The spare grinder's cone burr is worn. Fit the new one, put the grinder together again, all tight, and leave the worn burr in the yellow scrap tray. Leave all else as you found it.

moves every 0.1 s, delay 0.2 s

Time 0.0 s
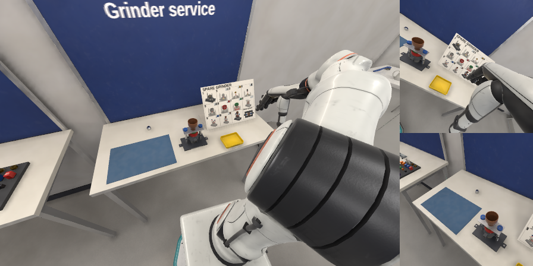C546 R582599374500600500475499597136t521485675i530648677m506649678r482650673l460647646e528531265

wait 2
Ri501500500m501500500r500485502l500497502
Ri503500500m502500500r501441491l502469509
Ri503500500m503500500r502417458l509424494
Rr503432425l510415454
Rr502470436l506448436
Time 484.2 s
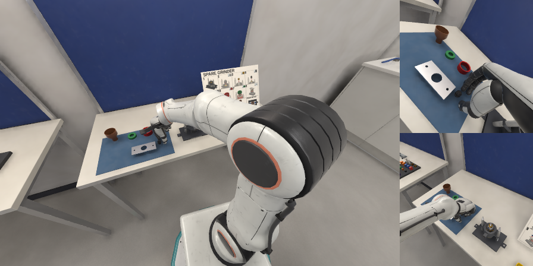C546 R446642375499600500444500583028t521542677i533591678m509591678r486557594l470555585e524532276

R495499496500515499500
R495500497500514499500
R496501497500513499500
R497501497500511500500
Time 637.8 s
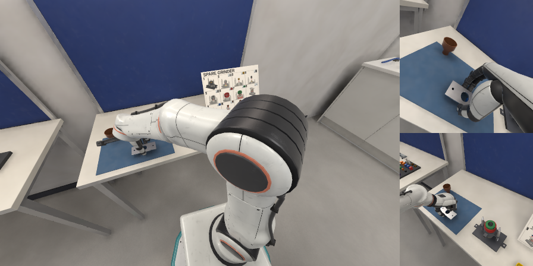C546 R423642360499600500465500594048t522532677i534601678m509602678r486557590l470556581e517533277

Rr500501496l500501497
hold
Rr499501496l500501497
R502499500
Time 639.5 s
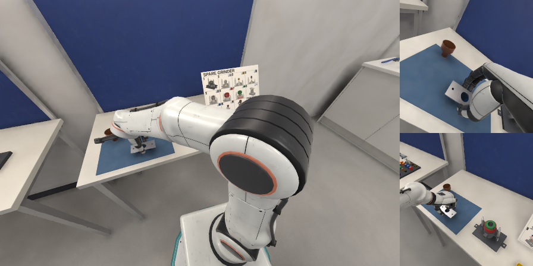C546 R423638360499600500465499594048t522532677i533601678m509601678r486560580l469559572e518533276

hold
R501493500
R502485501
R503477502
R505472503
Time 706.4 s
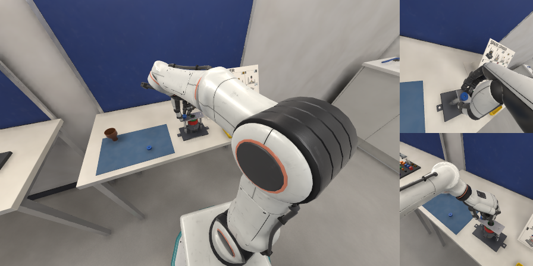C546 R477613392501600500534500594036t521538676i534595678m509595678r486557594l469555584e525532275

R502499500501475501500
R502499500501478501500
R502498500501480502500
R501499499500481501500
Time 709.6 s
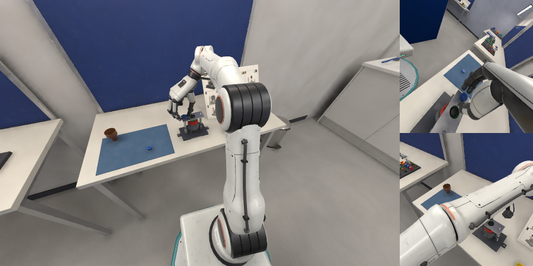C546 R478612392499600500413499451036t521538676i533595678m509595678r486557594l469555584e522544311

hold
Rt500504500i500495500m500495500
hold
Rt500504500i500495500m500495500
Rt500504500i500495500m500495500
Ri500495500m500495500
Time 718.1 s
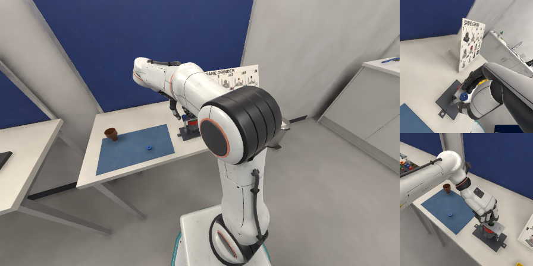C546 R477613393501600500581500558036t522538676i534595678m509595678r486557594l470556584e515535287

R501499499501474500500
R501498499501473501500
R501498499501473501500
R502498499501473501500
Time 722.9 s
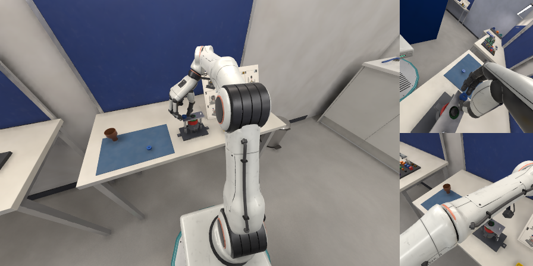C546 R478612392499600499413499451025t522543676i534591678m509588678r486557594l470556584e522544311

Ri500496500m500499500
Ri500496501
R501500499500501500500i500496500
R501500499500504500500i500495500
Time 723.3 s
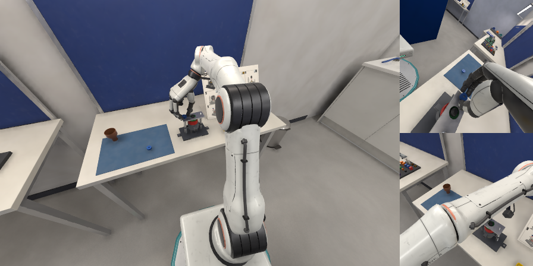C546 R478612392499600499413499451021t521543677i534586678m509584678r486557594l470556584e522544311

R501499499500509500500t500501500i500498500m500499500
R501499499500515500500t502519495i498491497m499491496r500500497l500500498
R502499500501519500500t504536487i497483493m499483492r500500496l500500496
R501499499501521500500t506547479i495477489m498477488r500500496l501500496
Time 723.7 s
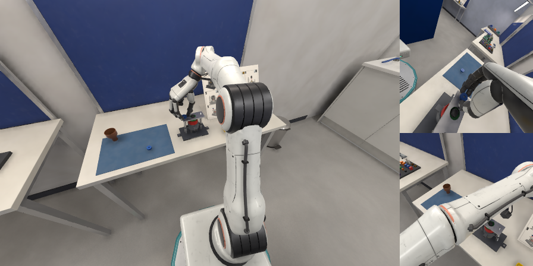C546 R478612392500600499411499455020t521543677i534583678m509585678r486557594l470556584e523543310

R501498499501522501500t506544480r500500496l501501496
R501498499501522501500t507545480i495476490r500500496l501501497
R501498499501521500500r500501496l501501497
R500498499501521500500t506544480r500501496l500501497
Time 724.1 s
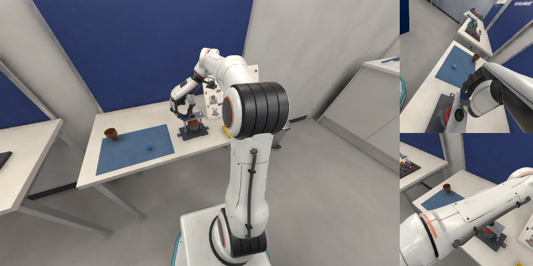C546 R478613392500600498401499486014t520547676i533583678m507582677r486557589l470556580e525539301

R500498498501522500500
R500498498502521500500m500480490r500501496l500501497
R500498498502521500500
R500498498501521500500i495474489r500501497l500501497
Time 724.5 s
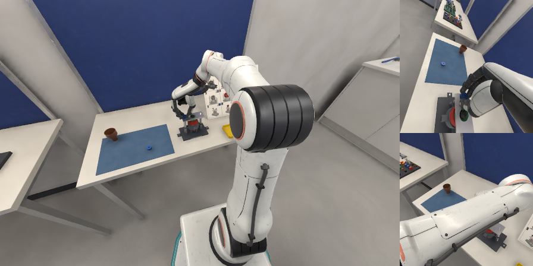C546 R478613392499600498401500515013t520547676i534583678m507581677r486557585l470558576e526535291

R499498499501521500500
R499498499501517500500r499502498
R499498499501512500500
hold
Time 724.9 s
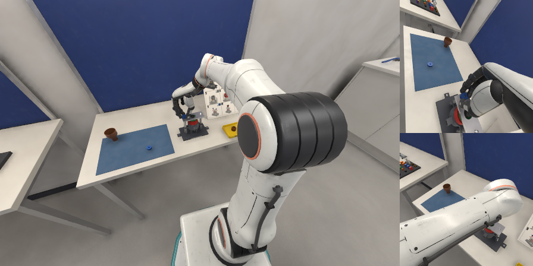C546 R478613392499600499413500549012t520547676i534582678m506580677r486558581l469559573e527533280

Rt506544480r500502499
hold
hold
R499498499500504500500
R499498499500509500500
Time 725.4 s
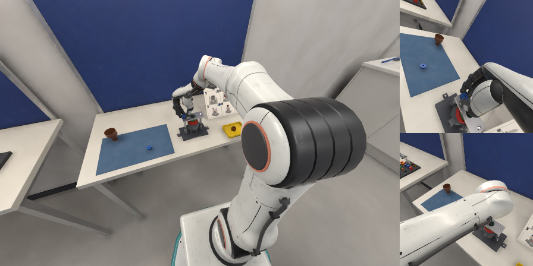C546 R478613392499600500419499558012t520547676i534582678m506580677r486561580l469559572e528532277

R499499499501514500500
R500499499501517499500
R500498499500517499500
R500499499500516500500
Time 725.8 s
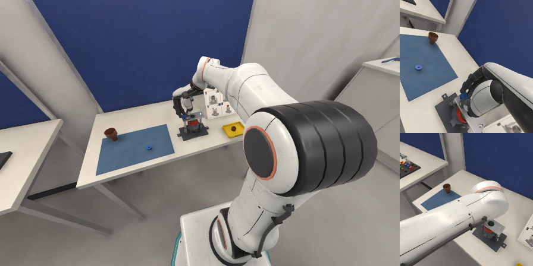C546 R478613392499600500427499568012t520547676i533582678m506580677r486561579l469559572e528532274

R500498499501516500500
R500498499501516499500
R500498499500515499500
R500498500500514499500
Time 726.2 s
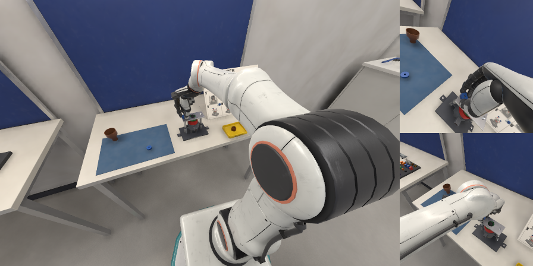C546 R478613392498600500446499584012t519548676i534582678m506580677r486561579l469559572e529532269

R500498500500514499500
R500498500500515499500
R500498499500516499500
R500499499500516499500
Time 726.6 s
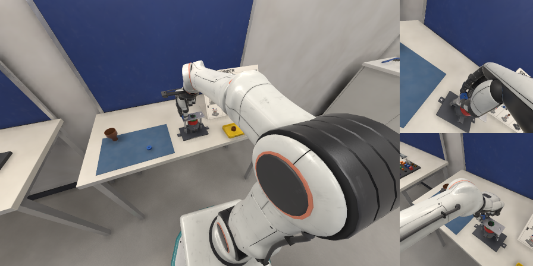C546 R478613392499600500466499594012t519548676i534582678m506580677r486561579l469559572e530532267

R500499500500513499500
R500498500500509499500
R500498500500505499500
hold
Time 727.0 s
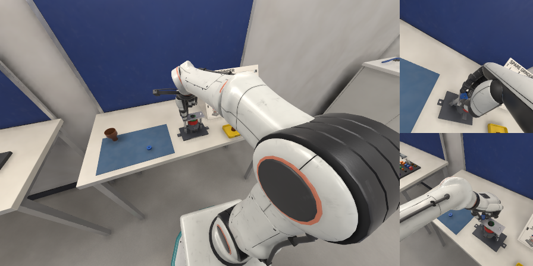C546 R477613392499600501488499599012t519548675i534582678m506580677r486561579l469559572e530532267

hold
R500499500500504500500
R501499500500509500500
R501498500500515500500
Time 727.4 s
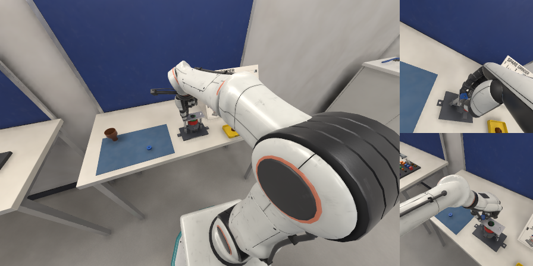C546 R477613392500600501493499600012t518548675i534582678m506580677r486561579l469559572e530532267

R500498499500519500500i495474488m501481490
R500499499500521499500t507540483i495476489m501483492
R500499500499521499500t508544480i495474488m501481490
R500499500499521500500m500481490
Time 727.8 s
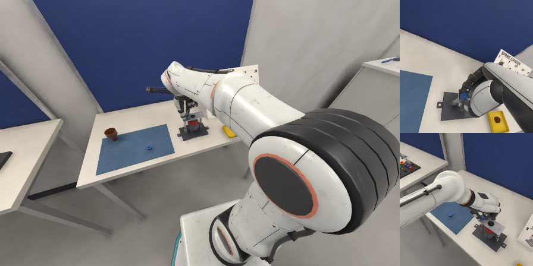C546 R477613392499600501513499599012t518548675i534582678m507581677r486561579l469559572e529532269

R500498499499521500500t509544480
R500498500499521499500t511544480
R501498500499521499500
R501498499499521500500
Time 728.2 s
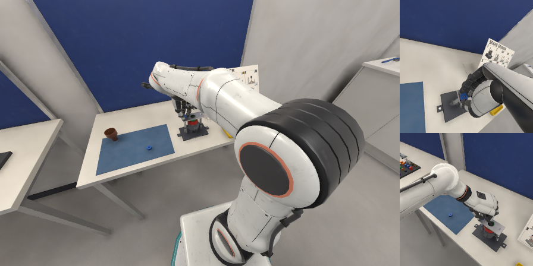C546 R477613392499600501539499592012t516548675i535581677m509582677r486561579l469559572e525532274

R501498500499521500500
R500498500499522500500
R500498499499522500500t513544480m499479489
R500498499499521500500
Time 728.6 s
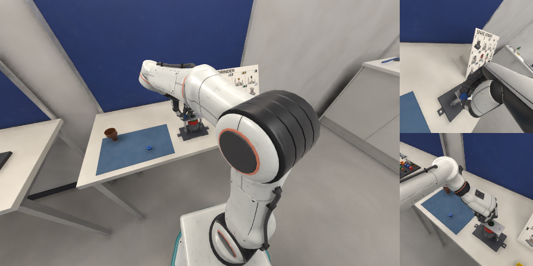C546 R478613392499600501566499575012t516548675i535580677m508582677r486561579l469559572e520534281

R501499499499521500500t515544480i493475488m499478489
R501499499499522500500
R501499499499522500500t516544480
R501499499499522500500
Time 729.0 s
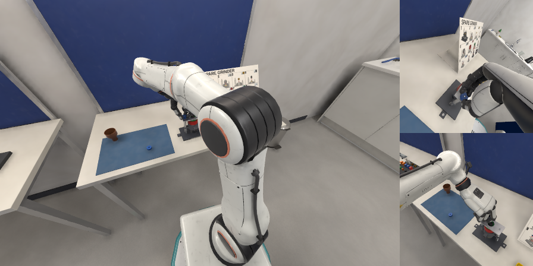C546 R478613393500600501588499548012t515548675i535580677m509583678r486561579l469559572e513536289

R501499499499522500500t518544480
R501499498499522500500
R501499498499521500500
R501499498499517501500
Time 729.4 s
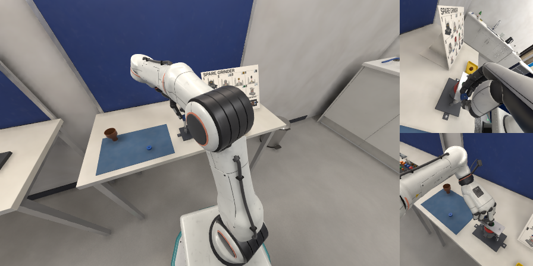C546 R478613393501600501599499517012t514548675i534580677m509583678r486561579l469559572e507540298

R501500498499512501500t519545480m498476488
R501500498500507500500
hold
Rt521545479
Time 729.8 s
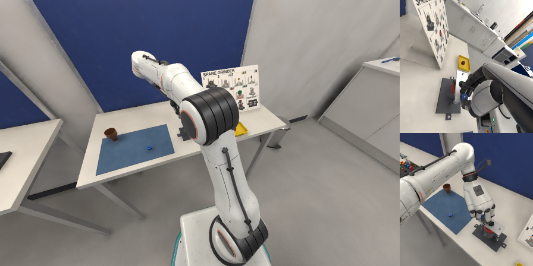C546 R477616394501600501600499493013t514548675i534580677m509584678r486561579l469559572e503547306

R501499498499501501500
hold
hold
Rt517534487i495480492m500483492
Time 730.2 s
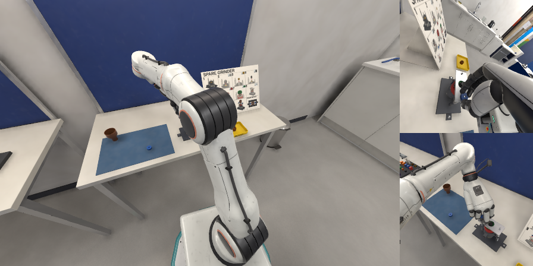C546 R478613393501600501600499491012t515548675i534581677m507582678r486561579l469559572e503545305

Rt506512497i498493498m500494498
Rt500499500i500501500m500501500
Rt500499500m500501500
Rt501499499i500501499m500501499
Rt501498499i500501499m500501499
Rt502495500i500505500m500505500r500499502l500499502
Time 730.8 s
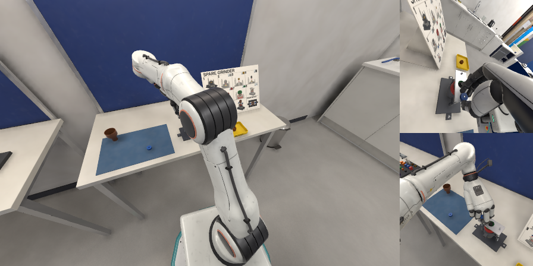C546 R478612393501600501599499490016t514546675i534583678m508584678r486561579l469559572e503545305

Rt504490501i500513500m501513500
Rt505493501i500514500m501511500r500497508l501497507
Rt504496501i499507500m501506500r500498505l501498505
Rt503499501r500496506l501497505
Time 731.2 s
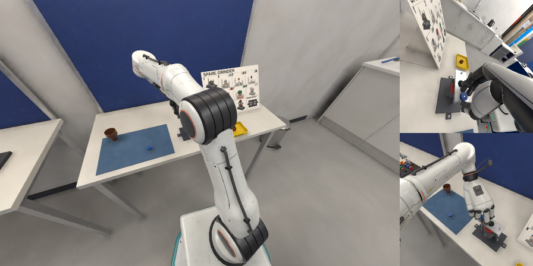C546 R478613392501600500599499490028t516540675i534590678m508591678r486560581l469558574e503545305

Rm500499500r500497505l501498504
hold
Rr500500503l501500502
Rr500501502l500501502
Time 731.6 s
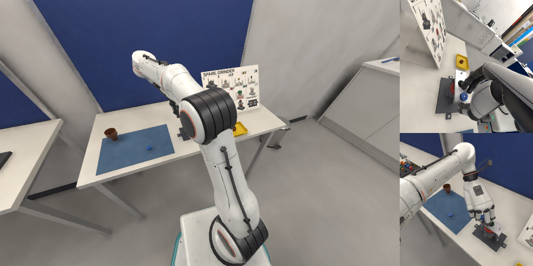C546 R478613393501600500599499490039t521536676i534597677m509597678r486556588l470555580e503545306

hold
Rr500501502l500501502
hold
Rr500501501
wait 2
R502491499m500501500
R501483498500499500500
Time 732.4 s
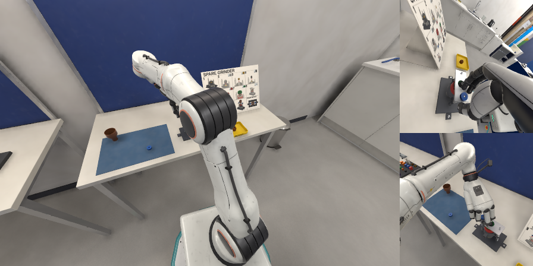C546 R478613393501600500599499490039t521536676i533597677m509596678r486557594l470555585e503545306

R498477497500496500500
R494477495500492500500
R489483492500488500500
R485492489500484500500
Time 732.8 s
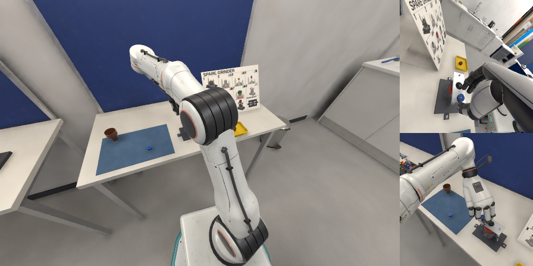C546 R477607392501600500600499492039t521536676i533597677m509597678r486557594l470555585e504544305

R484499488500482500500
R484501489501482500500
R485501490501482501500
R485501489500482501500
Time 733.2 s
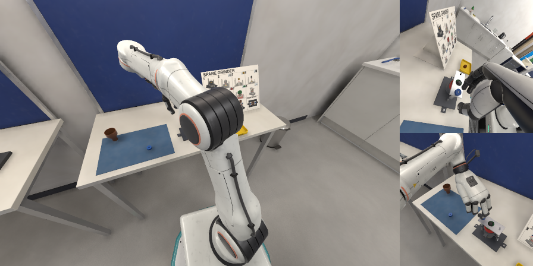C546 R471602388501600500599499515039t521536676i533597677m509597678r486557594l470555585e505541298

R485501488500482501500
R485501488500482500500
R485500489501482501500
R485500489501482501500
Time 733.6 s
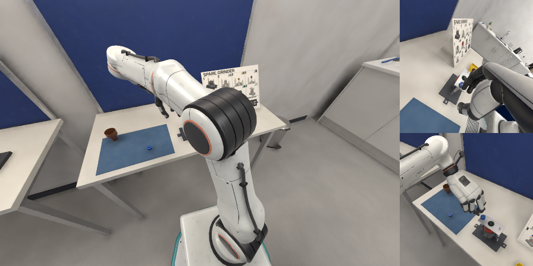C546 R465603385501600500593499538039t521536676i533597677m509597678r486557594l470555585e507538291

R486501489500482501500
R485501489500482501500
R486502490501482501500
R486504490500482501500
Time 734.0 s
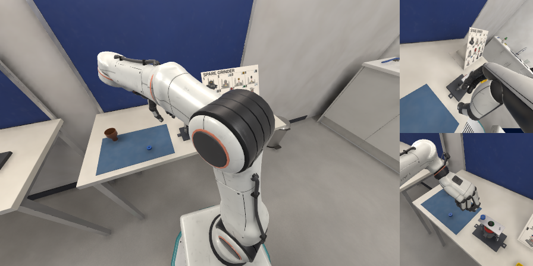C546 R458604380501600501579499562039t521536676i533597677m509597678r486557594l470555585e511535284

R487506491500482501500
R487508491500482501500
R488509491500482501500
R488510491501482501500
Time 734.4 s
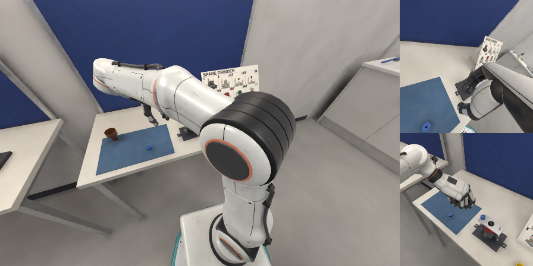C546 R450607375501600500556499583039t521536676i533597677m509597678r486557594l470555585e515534279

R488511491501482501500
R489511491500483501500
R489512491500482501500
R489512491500482501500
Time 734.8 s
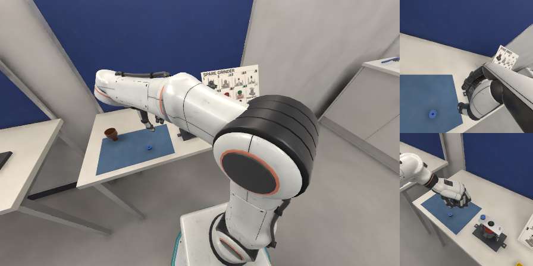C546 R444611372501600501531499595039t521536676i533597677m509597678r486557594l470555585e520533276

R489512491500482501500
R489511492500482502500
R489512492500482502500
R489513492500483501500
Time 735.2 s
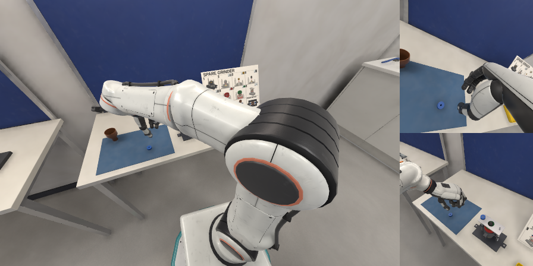C546 R439616368501600500508499600039t521536676i533597677m509597678r486557594l470555585e523532273

R489516492500483501500
R489520492500483501500
R493524495500488501500
R496527498500494502500
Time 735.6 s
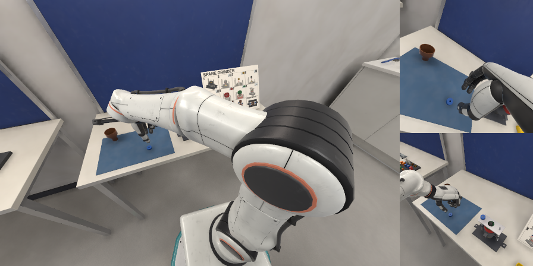C546 R433623364501600500477500597039t521536676i533597677m509597678r486557594l470555585e524532272

R499523500500498502500
R501516500
R502507500
hold
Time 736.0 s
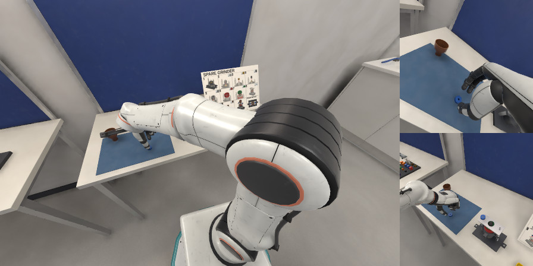C546 R430634362500600500465499594039t521536676i533597677m509597678r486557594l470555585e523532273

R501499500500500500500
R501499500
hold
hold
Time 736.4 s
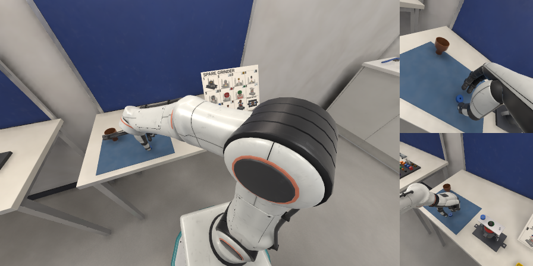C546 R430636362499600501465499594039t521536676i533597677m509597678r486557594l470555585e522532274

hold
hold
R501499501
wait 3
R501501499
R500503499m500499500
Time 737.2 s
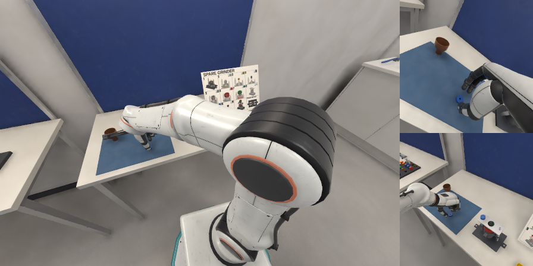C546 R430636363500600500465499594039t521536676i533597677m509597678r486557594l470555585e522532274

R500505499t501504499m500498499r500500499
R500506499t500501500m500499500r499500500
R500507499t500504499m500499499
R500508499t501511498i500495499m500495499r500501496l500501497
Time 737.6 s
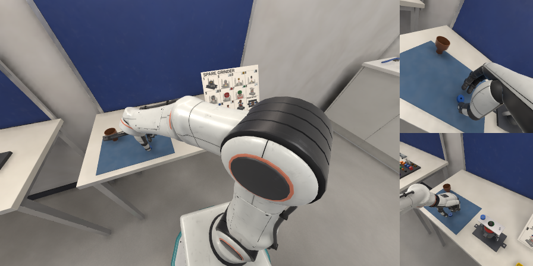C546 R430637362500600500465499594038t521537676i533597677m509596677r486557594l470555585e521532274

R501508499t500499500i500501500m500501500r501500500l501500500
R501506500t501507499i500496500m500496500r500500499l500500499
R501503500t499493502i500501501m500502501r500499502l500499502
R502502499l500500501
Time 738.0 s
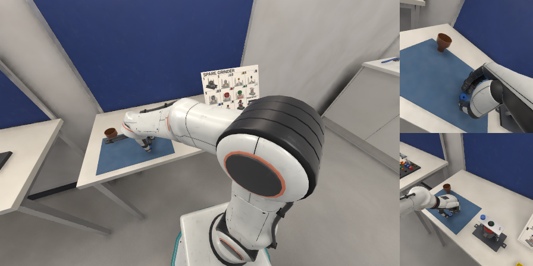C546 R430642362500600500465500594031t522542675i533595677m509594677r486557592l470556583e520533275

hold
Rt500498500
hold
hold
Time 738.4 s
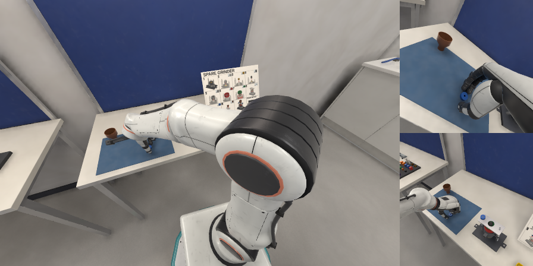C546 R430643362500600500465499594036t521538677i533595678m509595677r486557593l470556585e520533276

Rt500503500i500498500m500498500
Rt500505500i500495500m500496500
Rt500505500
Rt500504500i500495500m500496500
Rt500504500i500495500m500496500
Rt500504500i500495500m500496500
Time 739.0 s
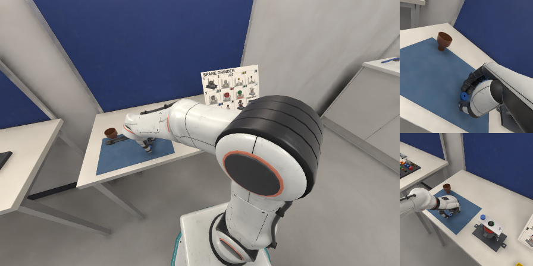C546 R430643362500600500465499594027t521542677i533591678m509591678r486557593l470556585e520533275

Rt500504500i500495500m500496500
Rt500499500i500498500m500496500
Rt500501500m501500500
Rt501509498i499496499m500498499r500501499l500500498
Rt502516496i499494498m500496498r500500496l500500496
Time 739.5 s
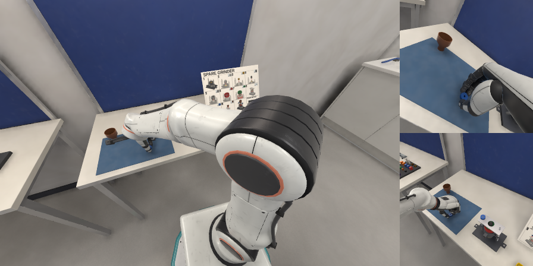C546 R430642362500600500465499594019t521545677i534585678m509586678r486557593l470556585e520533275

Rt502517495i499492497m499494497r500500496l501500496
Rt501517495i499490497m500492497r500500496l501501496
R501498500r500500496l501501496
R501493500i498490497m500492497r500501496
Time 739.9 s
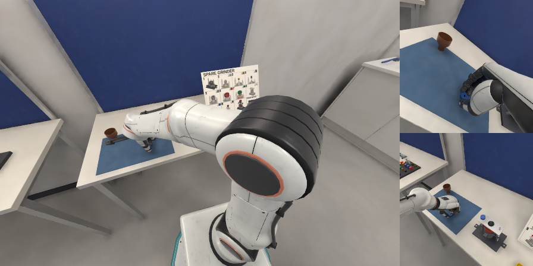C546 R430642362500600500465499594016t522548676i534585678m509586678r486557590l470556581e520533275

R501486500t502517495r500501496l500501497
R503477501500499500500r500501496l500501497
R507471503500498500500r500501496l500501497
R514468507500497500500t502518494m499492497r500501497l500501497
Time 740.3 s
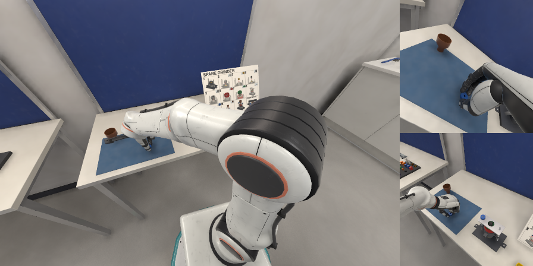C546 R430640362499600501465499594016t521548676i534584678m509586678r486557585l470557577e521533275

R521469510500495500500
R525471513500493500500r499502498l500501498
R526472514499493500500
R527473515499493500500
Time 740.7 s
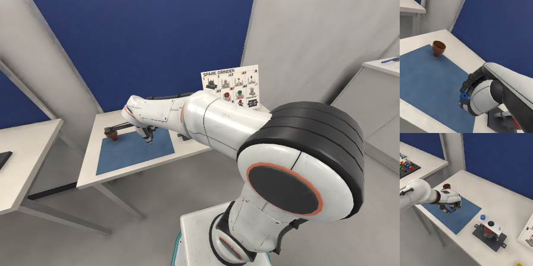C546 R435627365499600501461499592015t521548676i534585678m508586678r486558581l470558573e527532270

R527472516500493500500i498490497r500502499
R526472516500493500500
R525472515500493499500
R526474515500492499500
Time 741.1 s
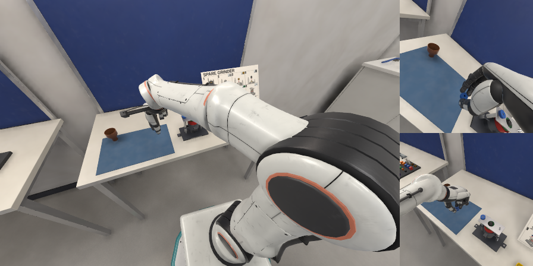C546 R446615371499600500451499587015t522548676i534585678m508586678r486560580l469559572e531532266

R529476517500492500500
R533483518500491500500
R535491518500490499500
R536496519500489499500
